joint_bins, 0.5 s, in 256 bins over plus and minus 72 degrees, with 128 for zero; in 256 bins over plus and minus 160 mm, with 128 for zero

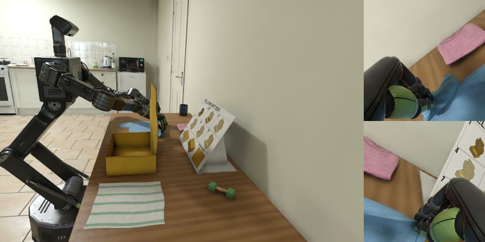R joints 70 32 -96 92 10 -67 100, 615 -135 54, 37 0 -93, 91 -21 36, 0, tips 14 38 125, 21 51 126, 4 50 125, -12 47 122, -27 49 109. L joints 41 26 -54 99 1 -68 57, 595 103 79, 37 0 -93, -93 1 -37, 0, tips 15 -41 125, 21 -47 124, 3 -50 126, -13 -47 122, -28 -48 110. Torso joints 381. Base. Camera 458 -1440 511, 20 94 -29, 98 -19 5

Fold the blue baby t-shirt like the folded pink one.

113 127 122 127 79 120 157 0 128 128 128 128 128 128 128 128 128 128 128 128 128 128 128 99 133 122 138 66 143 161 0 128 128 128 128 128 128 128 128 128 128 128 128 128 128 128 128 128 128 128
